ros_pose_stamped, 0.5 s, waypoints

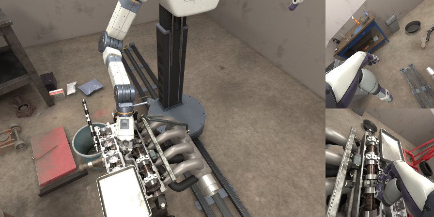R 433 -477 737, -1 0 -100, 90 -44 -1, 3, tips 17 34 104, 19 59 108, 6 44 66, -10 42 59, -22 41 53. L 625 -12 1258, 0 0 -100, -100 0 0, 96, tips 15 12 123, 21 -106 124, 4 -106 125, -13 -107 122, -28 -104 102. Base. Camera 920 -563 1474, -61 29 -74, 44 90 -1
right_pose: {position: {x: 0.4325, y: -0.4771, z: 0.7370}, orientation: {x: -0.850, y: -0.527, z: 0.005, w: 0.004}}
right_gripper: {position: 0.0025}
right_thumb: {thumb_x: 0.0170, thumb_y: 0.0343, thumb_z: 0.1045}
right_index: {index_x: 0.0185, index_y: 0.0594, index_z: 0.1078}
right_middle: {middle_x: 0.0061, middle_y: 0.0442, middle_z: 0.0660}
right_ring: {ring_x: -0.0097, ring_y: 0.0418, ring_z: 0.0590}
right_little: {little_x: -0.0222, little_y: 0.0411, little_z: 0.0532}
left_pose: {position: {x: 0.6248, y: -0.0116, z: 1.2583}, orientation: {x: 0.707, y: -0.707, z: 0.000, w: 0.001}}
left_gripper: {position: 0.0960}
left_thumb: {thumb_x: 0.0150, thumb_y: 0.0120, thumb_z: 0.1231}
left_index: {index_x: 0.0211, index_y: -0.1056, index_z: 0.1242}
left_middle: {middle_x: 0.0040, middle_y: -0.1062, middle_z: 0.1253}
left_ring: {ring_x: -0.0126, ring_y: -0.1069, ring_z: 0.1215}
left_little: {little_x: -0.0282, little_y: -0.1044, little_z: 0.1022}
base: {forward: 0.0000, left: 0.0000, turn_left: 0.000}

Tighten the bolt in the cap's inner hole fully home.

right_pose: {position: {x: 0.4345, y: -0.4787, z: 0.7370}, orientation: {x: -0.571, y: -0.821, z: 0.002, w: 0.001}}
right_gripper: {position: 0.0035}
right_thumb: {thumb_x: 0.0170, thumb_y: 0.0343, thumb_z: 0.1061}
right_index: {index_x: 0.0185, index_y: 0.0606, index_z: 0.1079}
right_middle: {middle_x: 0.0061, middle_y: 0.0442, middle_z: 0.0685}
right_ring: {ring_x: -0.0097, ring_y: 0.0418, ring_z: 0.0610}
right_little: {little_x: -0.0217, little_y: 0.0401, little_z: 0.0547}
left_pose: {position: {x: 0.6249, y: -0.0129, z: 1.2583}, orientation: {x: 0.707, y: -0.707, z: 0.000, w: 0.000}}
base: {forward: -0.0001, left: 0.0000, turn_left: -0.001}
